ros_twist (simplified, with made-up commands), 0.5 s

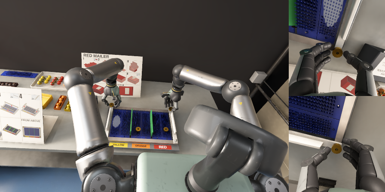R 634 -82 52, -5 0 -100, 94 32 -5, 33, tips 0 -26 145, 23 23 147, 0 25 147, -23 24 147. L 632 308 51, -6 0 -100, -23 97 2, 34, tips 0 27 145, 23 -24 146, 0 -25 147, -23 -23 146. Base. Camera -81 181 806, 73 -8 -68, 0 -99 11

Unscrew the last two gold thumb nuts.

right_twist: {linear: {x: 0.002, y: -0.003, z: -0.012}, angular: {x: -0.08, y: -0.01, z: -1.42}}
right_gripper: {position: 0.032}
right_thumb: {thumb_x: 0.000, thumb_y: 0.000, thumb_z: 0.000}
right_index: {index_x: 0.000, index_y: 0.000, index_z: 0.000}
right_middle: {middle_x: 0.000, middle_y: 0.000, middle_z: 0.000}
right_ring: {ring_x: 0.000, ring_y: 0.000, ring_z: 0.000}
left_twist: {linear: {x: -0.002, y: -0.001, z: -0.011}, angular: {x: -0.09, y: 0.00, z: -1.43}}
left_gripper: {position: 0.033}
left_thumb: {thumb_x: 0.000, thumb_y: -0.002, thumb_z: 0.000}
left_index: {index_x: 0.000, index_y: 0.000, index_z: 0.000}
left_middle: {middle_x: 0.000, middle_y: 0.000, middle_z: 0.000}
left_ring: {ring_x: 0.000, ring_y: 0.000, ring_z: 0.000}
cmd_vel: {linear: {x: 0.000, y: 0.000}, angular: {z: 0.000}}
